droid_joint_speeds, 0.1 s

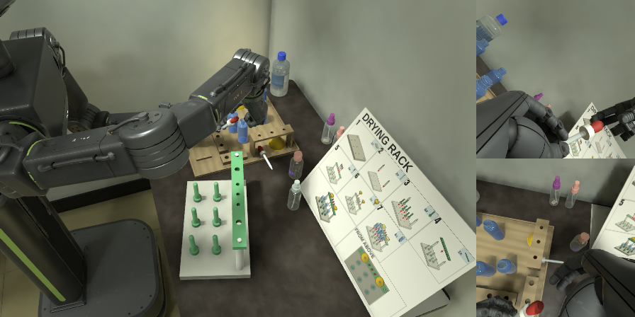R joints 110 24 -110 76 115 -71 73, 566 -48 217, -46 43 -78, 78 -22 -59, 44, tips 13 11 105, 20 67 105, 6 68 105, -9 34 55, -18 33 50. L joints 1 11 -27 111 -13 -8 120, 516 4 143, 42 -89 20, -90 -43 -1, 0, tips 13 -33 104, 19 -45 104, 5 -47 105, -9 -35 50, -18 -34 46. Torso joints 639. Base. Camera 383 -762 875, 15 65 -75, 97 -24 -1

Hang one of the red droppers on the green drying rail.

[-0.01, 0.03, 0.00, 0.04, -0.02, 0.02, 0.05, 0.46, 0.000, 0.000, 0.000, 0.000, 0.000, 0.000, 0.000, 0.000, 0.000, 0.000, 0.000, 0.000, 0.000, 0.000, 0.000, 0.00, 0.00, 0.00, 0.00, 0.00, 0.00, 0.00, 1.00, 0.000, 0.000, 0.000, 0.000, 0.000, 0.000, 0.000, 0.000, 0.000, 0.000, 0.000, 0.000, 0.000, 0.000, 0.000, 0.000, 0.000, 0.000, 0.00]
